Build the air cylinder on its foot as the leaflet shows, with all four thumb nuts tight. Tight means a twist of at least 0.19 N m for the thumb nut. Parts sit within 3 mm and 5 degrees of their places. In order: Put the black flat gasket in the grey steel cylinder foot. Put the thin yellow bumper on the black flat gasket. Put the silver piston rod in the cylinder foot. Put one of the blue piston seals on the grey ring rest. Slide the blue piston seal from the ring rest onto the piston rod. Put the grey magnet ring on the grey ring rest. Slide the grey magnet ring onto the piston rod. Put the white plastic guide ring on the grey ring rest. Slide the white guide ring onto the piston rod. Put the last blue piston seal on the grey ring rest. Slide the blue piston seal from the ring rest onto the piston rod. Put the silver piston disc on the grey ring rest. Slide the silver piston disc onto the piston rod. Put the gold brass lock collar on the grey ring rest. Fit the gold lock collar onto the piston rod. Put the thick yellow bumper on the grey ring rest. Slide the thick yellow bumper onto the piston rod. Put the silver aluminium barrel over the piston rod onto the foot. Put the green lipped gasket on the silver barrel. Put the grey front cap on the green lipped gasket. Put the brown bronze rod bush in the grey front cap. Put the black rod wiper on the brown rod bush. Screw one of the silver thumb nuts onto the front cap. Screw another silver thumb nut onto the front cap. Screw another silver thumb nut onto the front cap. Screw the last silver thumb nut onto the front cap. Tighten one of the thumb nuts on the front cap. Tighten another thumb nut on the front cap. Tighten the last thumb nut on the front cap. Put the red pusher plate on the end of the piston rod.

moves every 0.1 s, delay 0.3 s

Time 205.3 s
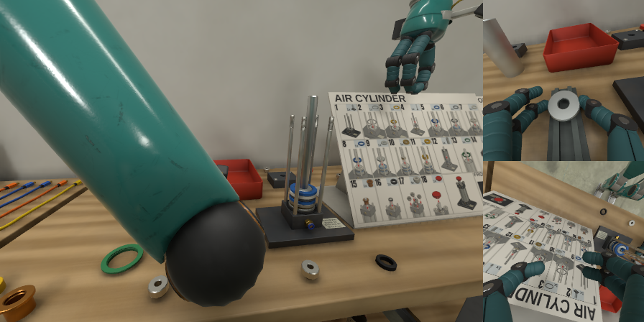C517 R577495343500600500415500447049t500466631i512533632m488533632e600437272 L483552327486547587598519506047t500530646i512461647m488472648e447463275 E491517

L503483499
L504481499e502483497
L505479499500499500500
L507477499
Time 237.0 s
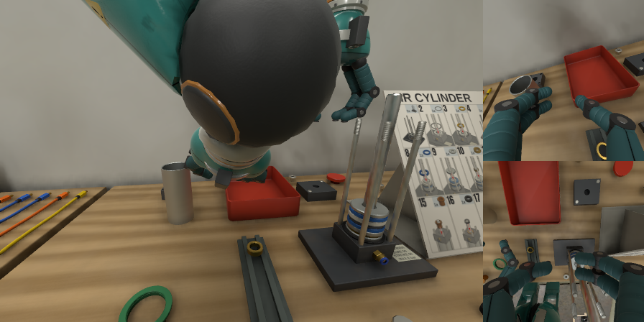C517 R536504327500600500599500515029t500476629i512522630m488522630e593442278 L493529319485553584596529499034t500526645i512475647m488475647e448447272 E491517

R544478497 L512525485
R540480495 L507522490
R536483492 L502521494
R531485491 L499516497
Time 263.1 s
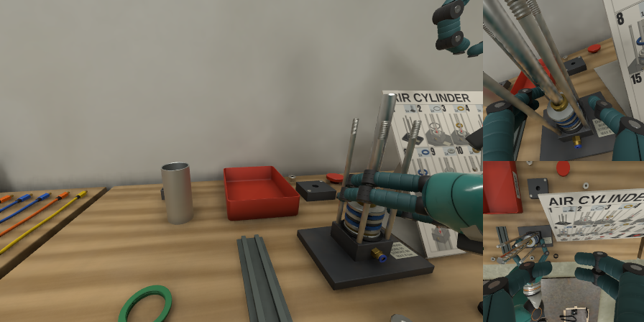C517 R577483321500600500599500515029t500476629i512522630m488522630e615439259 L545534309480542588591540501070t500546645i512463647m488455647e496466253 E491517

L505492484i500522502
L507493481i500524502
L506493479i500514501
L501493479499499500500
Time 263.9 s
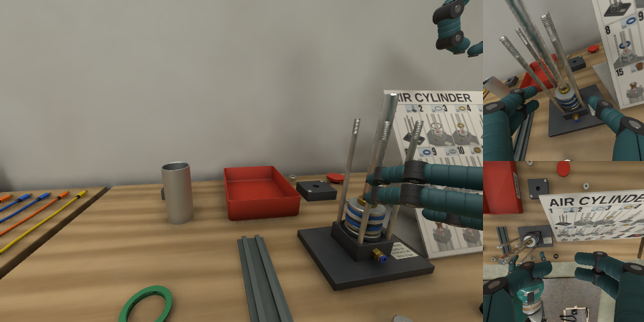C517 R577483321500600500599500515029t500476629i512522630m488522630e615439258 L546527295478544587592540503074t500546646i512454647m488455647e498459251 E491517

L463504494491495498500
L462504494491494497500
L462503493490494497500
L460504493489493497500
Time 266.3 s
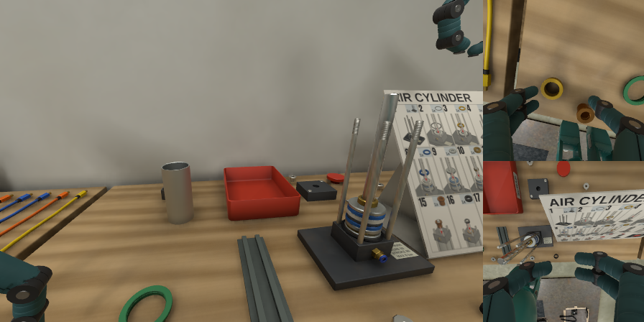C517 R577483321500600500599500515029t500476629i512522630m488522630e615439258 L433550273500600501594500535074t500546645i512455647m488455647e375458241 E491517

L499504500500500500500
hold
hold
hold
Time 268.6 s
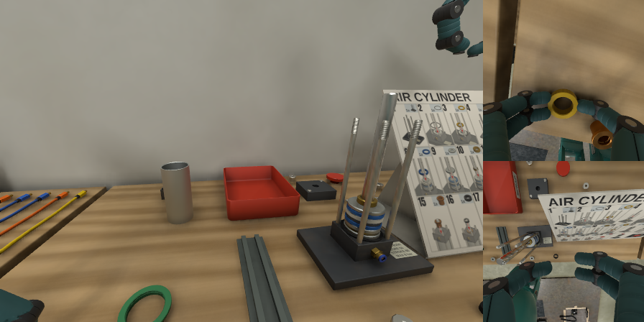C517 R577483321500600500599500515029t500476629i512522630m488522630e615439259 L431559273501600500594500535032t500526631i512476629m488476628e375462242 E491517

hold
Lt500497499
L501500500m500502500
hold
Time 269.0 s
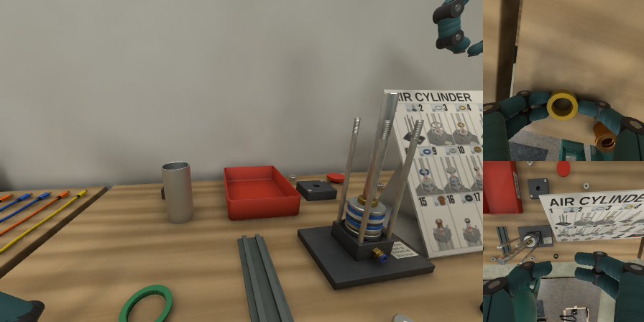C517 R577483321500600500599500515029t500476629i512522630m488522630e615439258 L431560273500600499594500535034t500526629i512475630m488475630e375462242 E491517

Li500503499
hold
Lm500502499
L500500500
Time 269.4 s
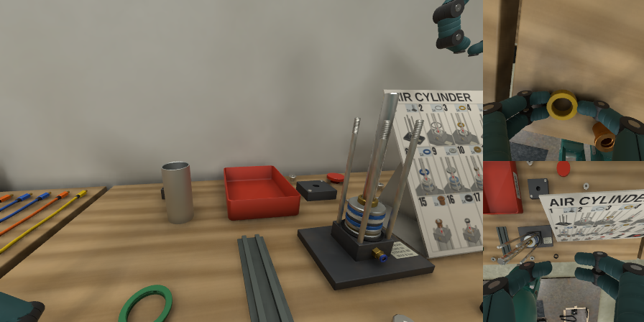C517 R577483321500600500599500515029t500476629i512522630m488522630e615439258 L431559273500600499594500535033t500525629i512475630m488475630e375462242 E491517

hold
L500496500
L500492501
L501488501
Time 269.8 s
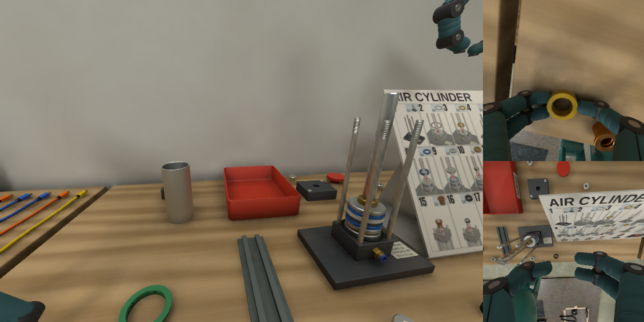C517 R577483321500600500599500515029t500476629i512522630m488522630e615439258 L431560273500600499594500535033t500525629i512475630m488475630e375462242 E491517

L502487501
L507489502
L513490505
L518491507
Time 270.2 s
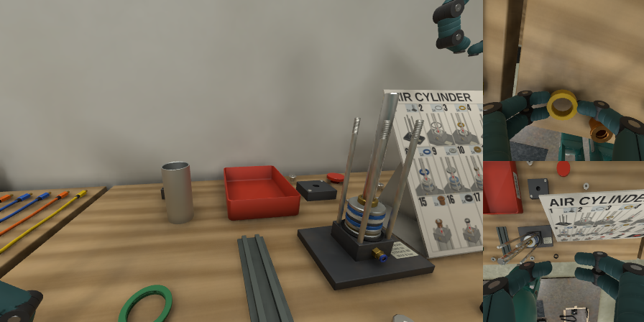C517 R577483321500600500599500515029t500476629i512522630m488522630e615439258 L432555273500600500594500535033t500525629i512475630m488475630e375460241 E491517

L520492509
L522493510e516496517
L524493511
L527494511
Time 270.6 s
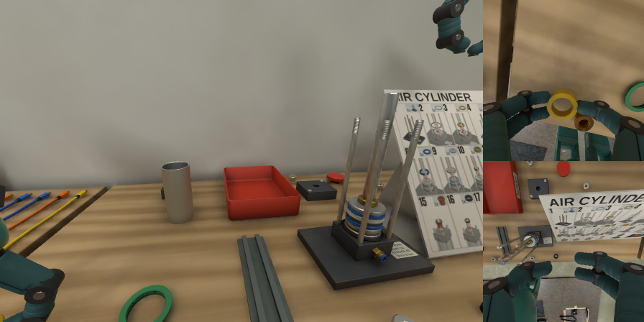C517 R577483321500600500599500515029t500476629i512522630m488522630e615439258 L438551276500600499594500535033t500525629i512475630m488475630e379459246 E491517

L529495512
L531494514
L534495516
L536497517
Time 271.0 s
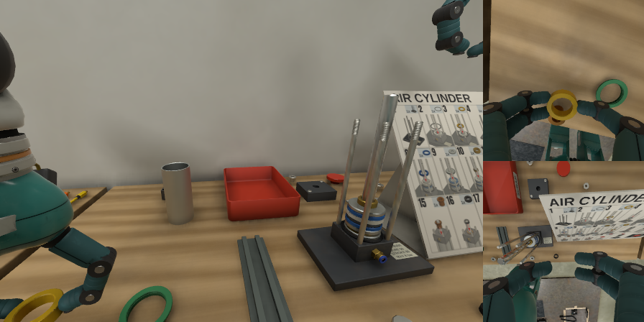C517 R577483321500600500599500515029t500476629i512522630m488522630e615439258 L450549281500600499594500535033t500525629i512475630m488475630e388459255 E491517

L536498517e532501521
L535498517
L534498517
L532498517
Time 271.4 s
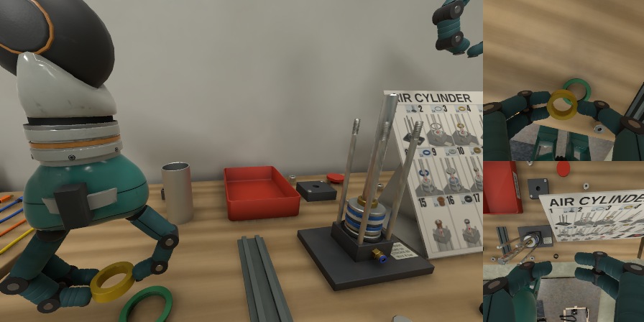C517 R577483321500600500599500515029t500476629i512522630m488522630e615439258 L465547288500600499594501535033t500525629i512475630m488475630e401460264 E491517

L530499517
L528500516
L527501514
L525502513
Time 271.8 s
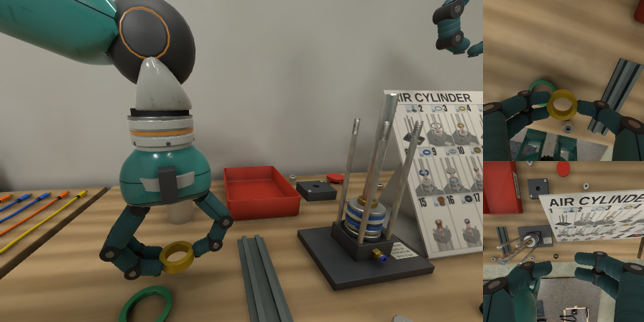C517 R577483321500600500599500515029t500476629i512522630m488522630e615439258 L479546295500600499594501535033t500525629i512475630m488475630e414462271 E491517

L522503512501500500500
L520504512
L520504512
L519505511
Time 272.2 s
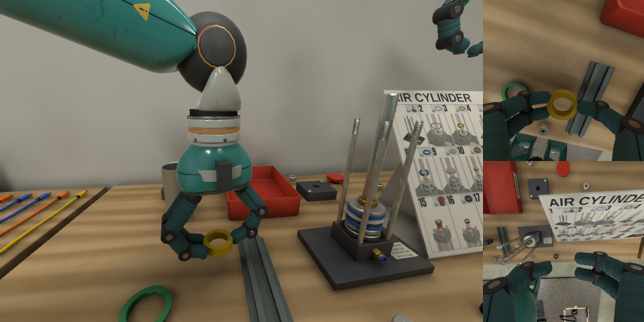C517 R577483321500600500599500515029t500476629i512522630m488522630e615439258 L490547301500600499594501535033t500525629i512475630m488475630e425465274 E491517

L516505510
L513507508
L511508507
L506510504
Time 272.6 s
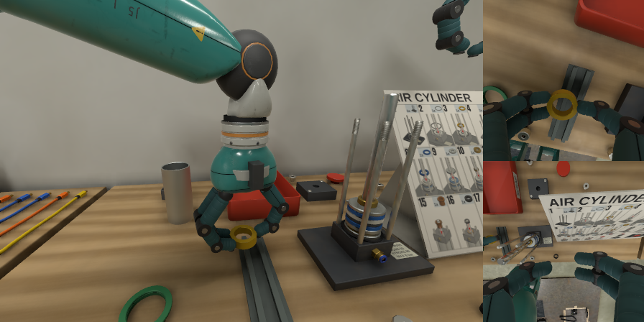C517 R577483321500600500599500515029t500476629i512522630m488522630e615439258 L498549306500600499594501535033t500525629i512475630m488475630e434468275 E491517

L502511501
L500511500
L500509501
L500505501
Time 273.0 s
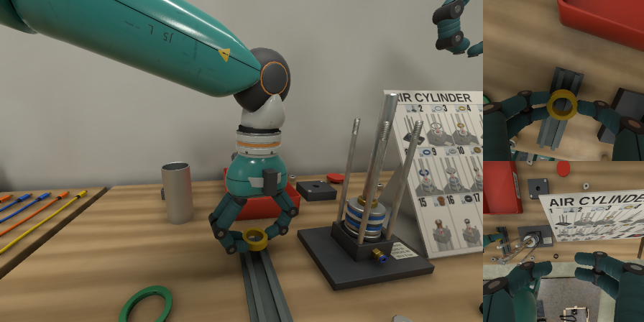C517 R577483321500600500599500515029t500476629i512522630m488522630e615439258 L501553308500600500594500535033t500525629i512475630m488475630e438471276 E491517

hold
hold
Lt500498500m500502500
Lt500499500i500501500m500501500
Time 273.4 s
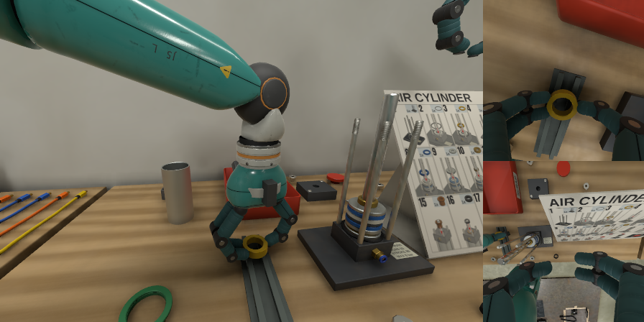C517 R577483321500600500599500515029t500476629i512522630m488522630e615439258 L501556308500600500594500535033t500525629i512475630m488475630e439473276 E491517

Lt500501500i500499500m500499500
Lt500502500i500498500m500498500
Lt500503500i500497500m500496500
Lt500503500i500497500
Lt500503500
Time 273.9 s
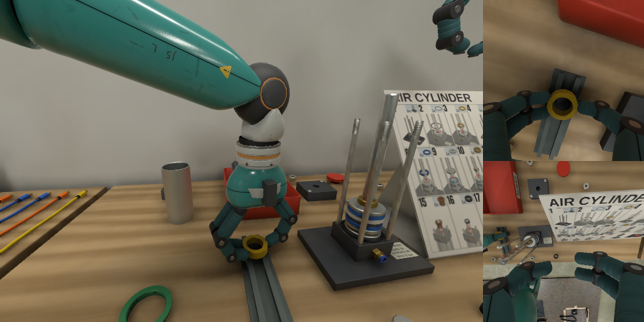C517 R577483321500600500599500515029t500476629i512522630m488522630e615439258 L501556308500600500594500535035t500527629i512474630m488474630e439473276 E491517

Li500498500
Lm500499500
hold
hold
hold
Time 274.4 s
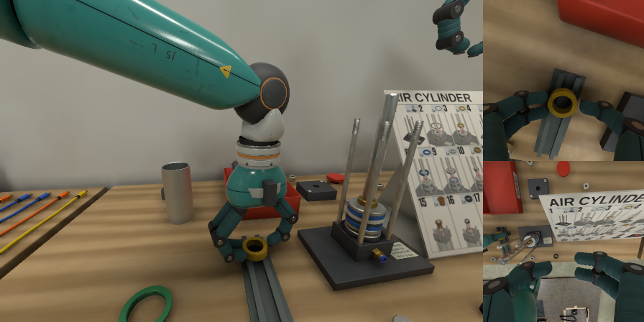C517 R577483321500600500599500515029t500476629i512522630m488522630e615439258 L501556308500600500594500535043t500530629i512471630m488471630e439473276 E491517

L499500500
L499497500
L500493499
L501489500
L500486500
L499484500
L497484499500499500500
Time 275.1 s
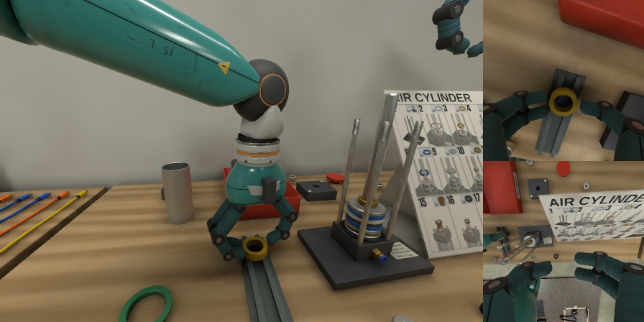C517 R577483321500600500599500515029t500476629i512522630m488522630e615439258 L501554308500600500594500535043t500530629i512471630m488471630e438471276 E491517

L492484496
L487484494500498500500
L483486492
L481487490499498500500
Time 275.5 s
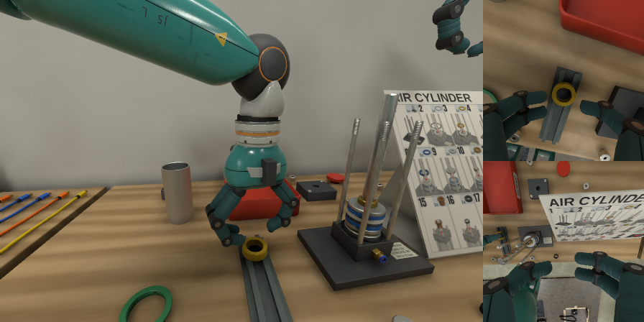C517 R577483321500600500599500515029t500476629i512522630m488522630e615439258 L500547308500600500593500536043t500530629i512471630m488471630e435466275 E491517

L479487488499497500500e478485495
L478487487500497500500
L475487486500497500500
L472487487500497500500
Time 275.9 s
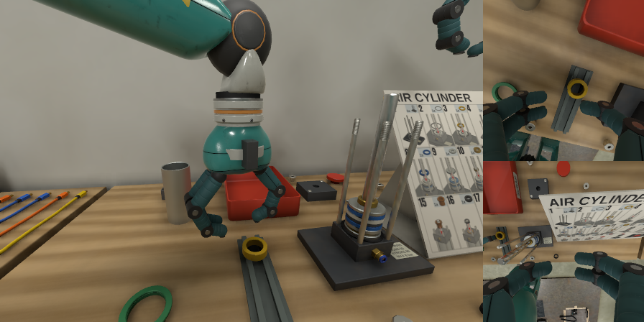C517 R577483321500600500599500515029t500476629i512522630m488522630e615439258 L493541304500600500592500539043t500530629i512471630m488471630e426461274 E491517

L472489488499497500500
L475491488499498500500
L478493488
L481494490500499501500
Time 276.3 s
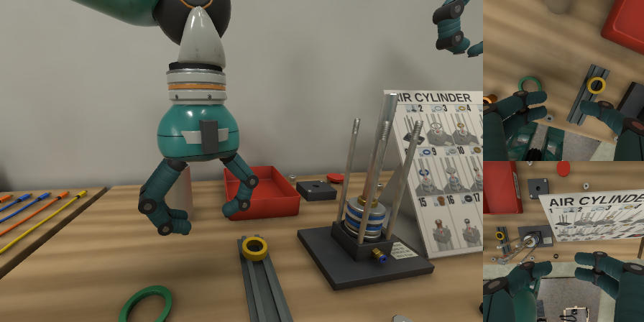C517 R577483321500600500599500515029t500476629i512522630m488522630e615439258 L481535298500600501590499543043t500530629i512471630m488471630e413455269 E491517

L488496494
hold
hold
L500500500
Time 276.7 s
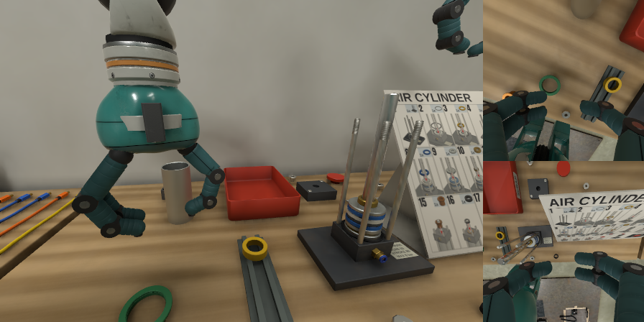C517 R577483321500600500599500515029t500476629i512522630m488522630e615439258 L472532294500600500589500545043t500530629i512471630m488471630e406453266 E491517

hold
B500497500
B500491500
B501484500
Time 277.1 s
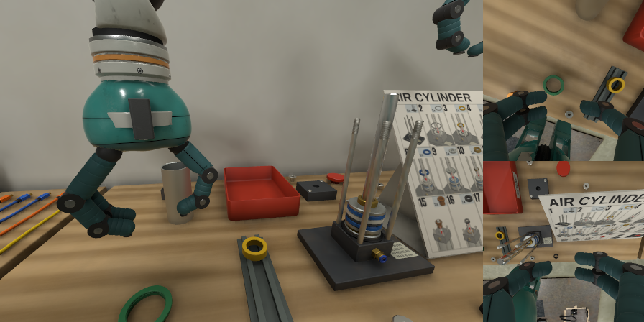C517 R577483321500600500599500515029t500476629i512522630m488522630e615439258 L472532293500600500589500545043t500530629i512471630m488471630e405453265 E491517

B501477501
B501472501
B501468501
B502467500
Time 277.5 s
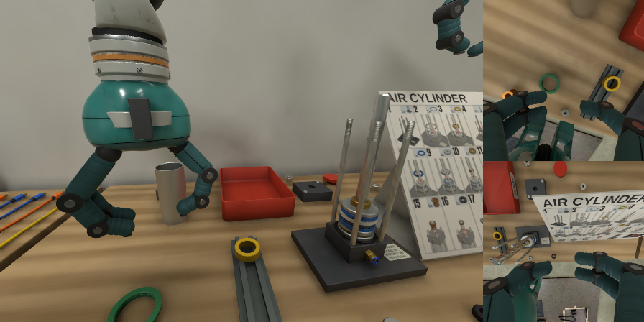C517 R577483321500600500599500515029t500476629i512522630m488522630e615439258 L472532293500600500589500545043t500530629i512471630m488471630e406453265 E491517

B502467500
B501470501
B501474501
B501479501
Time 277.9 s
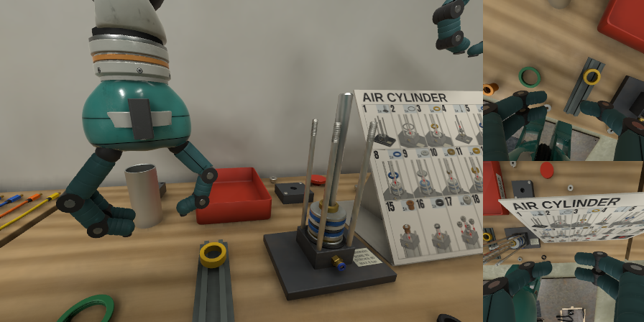C517 R577483321500600500599500515029t500476629i512522630m488522630e615439258 L472532293500600500589500545043t500530629i512471630m488471630e405453265 E491517

B500486500
B500494500
hold
L498500499500500499500
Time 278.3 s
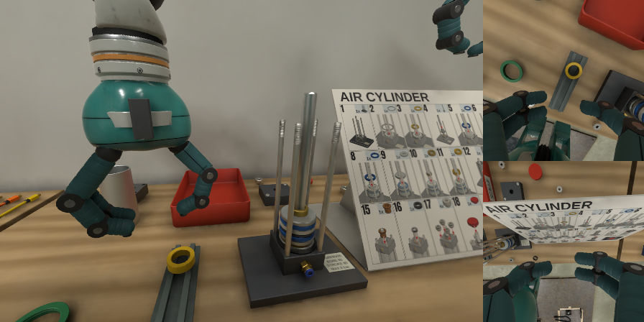C517 R577483321500600500599500515029t500476629i512522630m488522630e615439258 L472532293499600500589501545043t500530629i512471630m488471630e405453265 E491517

hold
hold
hold
hold
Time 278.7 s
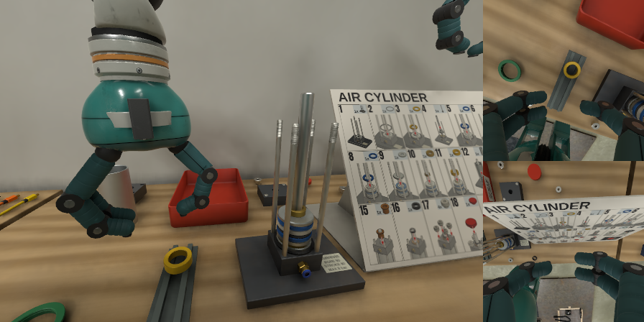C517 R577483321500600500599500515029t500476629i512522630m488522630e615439258 L472532293500600500589500545043t500530629i512471630m488471630e405453265 E491517

hold
Lt500501501i500499501m500499501
Lt500507508i500493508m500492508
Lt500518514i500478515m500478515
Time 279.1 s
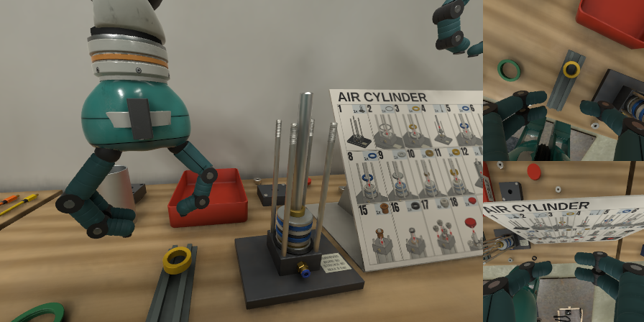C517 R577483321500600500599500515029t500476629i512522630m488522630e615439258 L472532293500600500589500545043t500530629i512471630m488471630e405453265 E491517

Lt500531515i500467514m500467514
Lt500536508i500466507m500466507
Li500478502
Lt500513499i500489500m500490500
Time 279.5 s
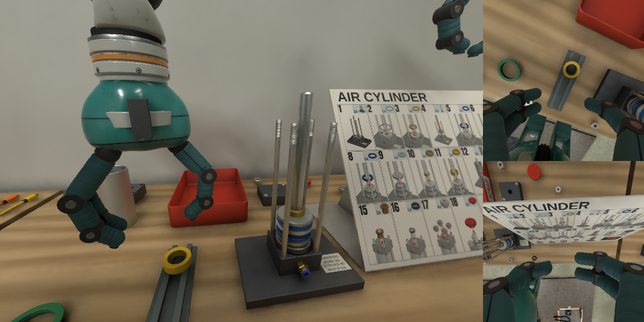C517 R577483321500600500599500515029t500476629i512522630m488522630e615439258 L472532293500600500589500545083t500549644i512449645m488448645e405453265 E491517

Lt500504499i500497500m500497500
hold
L500500502503501502500t500494500i500506500m500506500
L501503506510504509500t500488500i500512500m500512500
L502506510517507514500t500489500i500511500m500511500
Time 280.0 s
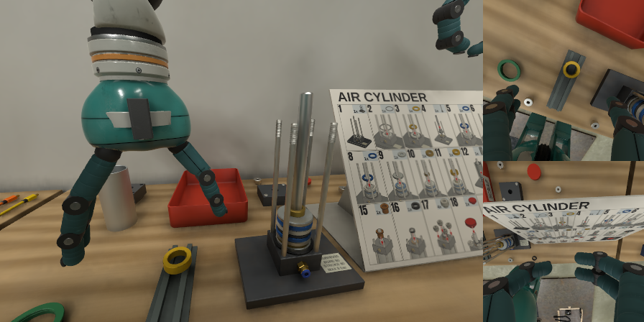C517 R577483321500600500599500515029t500476629i512522630m488522630e615439258 L472532293500600500589500545126t500575646i512426647m488426647e405453265 E491517

L503507511521508516500t500491499i500510499m500511499
L502507510522508516500t500493500i500510500m500511500
L501508508522509515500t500494500i500511500m500511500
L501509506522509514500t500494500i500512500m500512500
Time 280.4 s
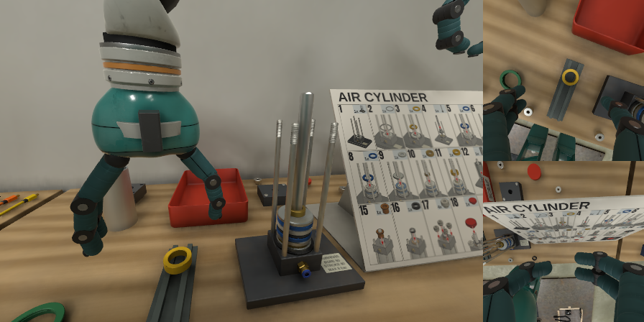C517 R577483321500600500599500515029t500476629i512522630m488522630e615439258 L472533297486597518592506539108t500563646i512438647m488438647e414449268 E491517

L502511504523508514500t500494500i500511500m500512500
L502512502523508513500t500493500i500511500m500512500
L501514500524509512500t500492500i500512500m500512500
L500516499522508510500t500491500i500510500m500505500
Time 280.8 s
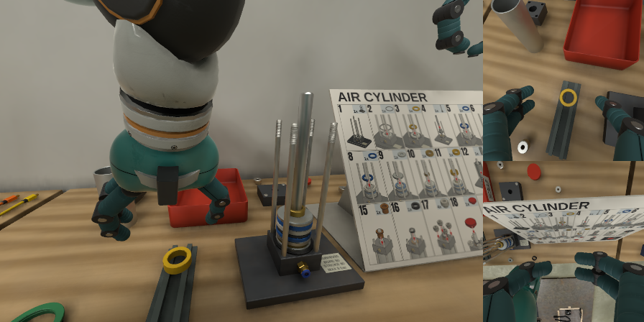C517 R577483321500600500599500515029t500476629i512522630m488522630e615439258 L472537301471581551594515530086t500555646i512452647m488452647e428450272 E491517

L501519499517506507500t500491500i500505500m500505500e533526505
L501518500512504505500t500491500i500503500
L500510500506502503500t500491500
Lt500496499i500505499m500505499
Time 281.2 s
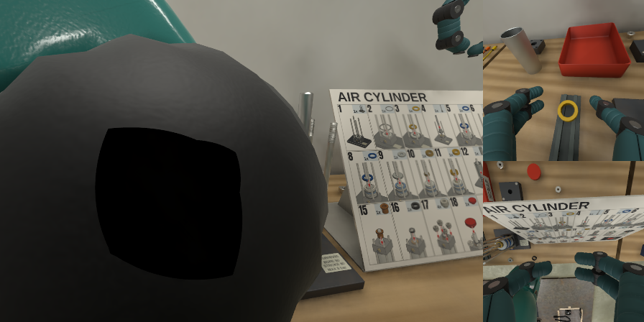C517 R577483321500600500599500515029t500476629i512522630m488522630e615439258 L472543302467554578594521525065t500546646i512464647m488463647e443459275 E491517

L499500500i500501500m500501500
Lt500498500
Li500498500
Lm500499500
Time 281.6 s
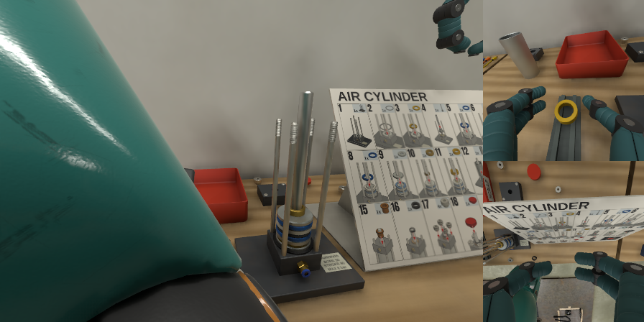C517 R577483321500600500599500515029t500476629i512522630m488522630e615439258 L472546302468546582594522524052t500537645i512468646m488468646e447463275 E491517

L500503500
L500507500
L501509501
L501509501
L501508500
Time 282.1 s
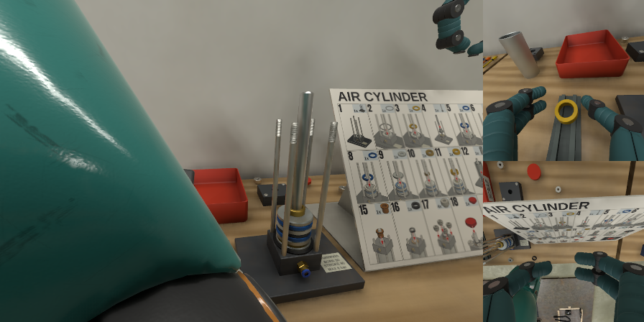C517 R577483321500600500599500515029t500476629i512522630m488522630e615439258 L472547302468547582594523524052t500535646i512466647m488466647e447464275 E491517

L500507500
L500506501
L499506501
hold
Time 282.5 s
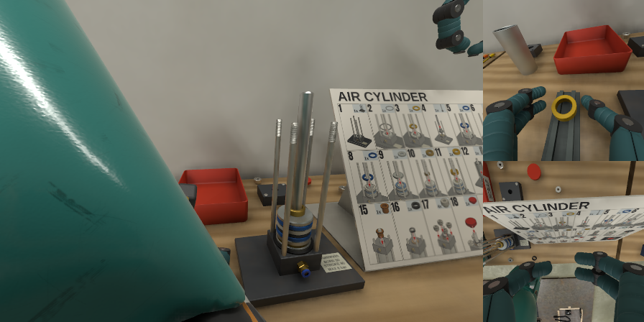C517 R577483321500600500599500515029t500476629i512522630m488522630e615439258 L473551302468547582594523524052t500535646i512466647m488466647e448467275 E491517

hold
hold
Lt500491500m500509500
Lm500507501
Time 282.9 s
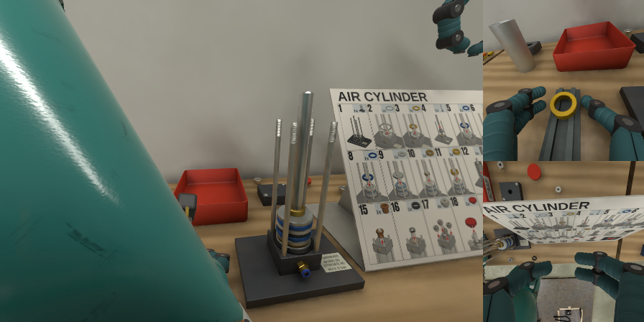C517 R577483321500600500599500515029t500476629i512522630m488522630e615439258 L472552302468547582594523524052t500535646i512466647m488466647e448468276 E491517

Lm500507501
Lm500507501
Lm500508500
Lt500498499m500509499
Lt500497499m500510498
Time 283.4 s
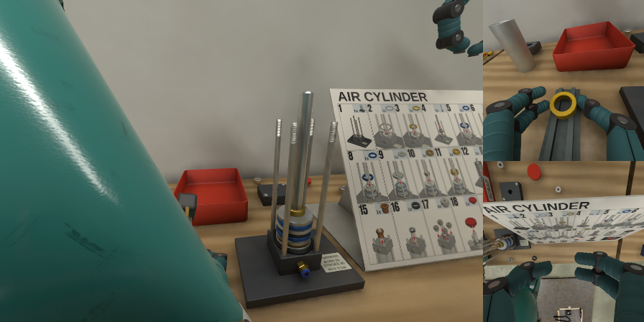C517 R577483321500600500599500515029t500476629i512522630m488522630e615439258 L472552302468547582594523524040t500527646i512466647m488473648e448468276 E491517

Lt500495499
Lt500493499
Lt500492498
Lt500491498
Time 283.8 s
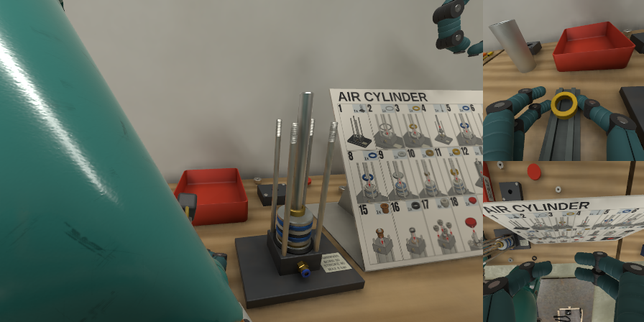C517 R577483321500600500599500515029t500476629i512522630m488522630e615439258 L472552302468547582594523524039t500527646i512466647m488477648e448468276 E491517

hold
hold
hold
L500501500
hold
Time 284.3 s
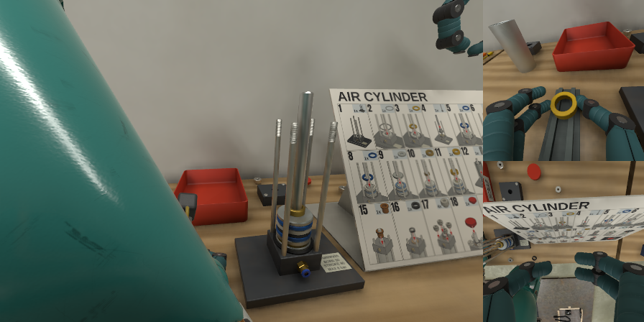C517 R577483321500600500599500515029t500476629i512522630m488522630e615439258 L472552302468547582594523524038t500526646i512466647m488476648e448468276 E491517

hold
L500496499
L500492499
L500488501
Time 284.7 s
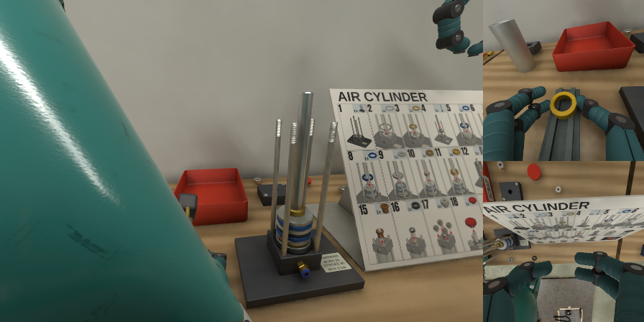C517 R577483321500600500599500515029t500476629i512522630m488522630e615439258 L472553302468547582594523524038t500526646i512466647m488476648e448468276 E491517

L500486503
L501485506
L502485510
L502483513
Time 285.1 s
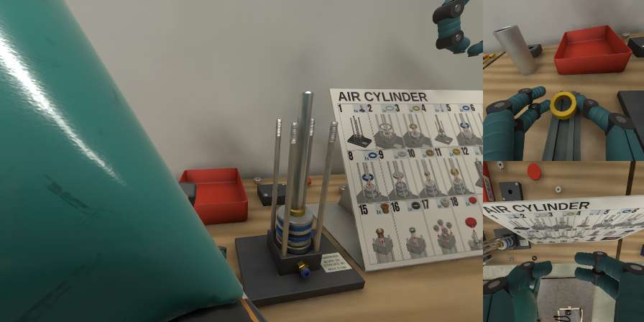C517 R577483321500600500599500515029t500476629i512522630m488522630e615439258 L473548303468547582594523524038t500525646i512466647m488476649e447464275 E491517

L503480514500501499500
L504477514
L504475514500501500500
L505473515
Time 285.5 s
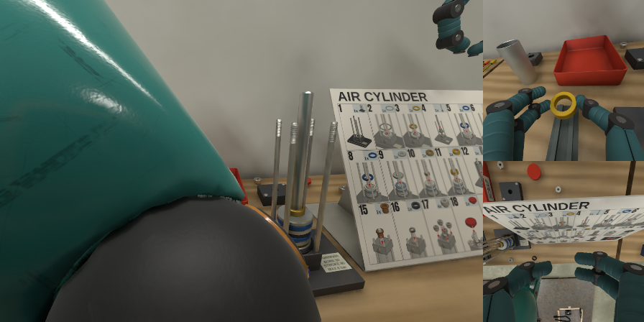C517 R577483321500600500599500515029t500476629i512522630m488522630e615439258 L474540308468547582595522524038t500525646i512466647m488476649e444457275 E491517

L505471515500501500500
L507469514e497475492
L510468513500501500500
L514466512
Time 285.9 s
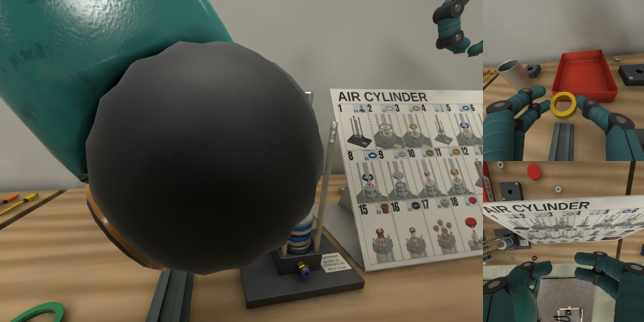C517 R577483321500600500599500515029t500476629i512522630m488522630e615439258 L476529314470547583595522522038t500525646i512466647m488476649e441448273 E491517

L517465511500502500500
L520461509
L521459506500502500500
L526458500
